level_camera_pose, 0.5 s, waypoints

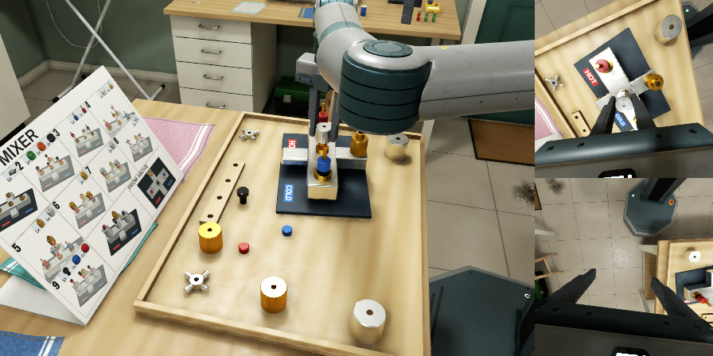R 379 423 1233, 0 100 0, -42 0 -91, 128. L 123 563 863, 0 100 0, 89 0 -45, 36. Base. Camera 687, 0 63 78, 100 0 0
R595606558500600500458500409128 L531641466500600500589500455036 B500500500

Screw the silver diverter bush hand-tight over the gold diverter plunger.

L531643466500600500589500455028
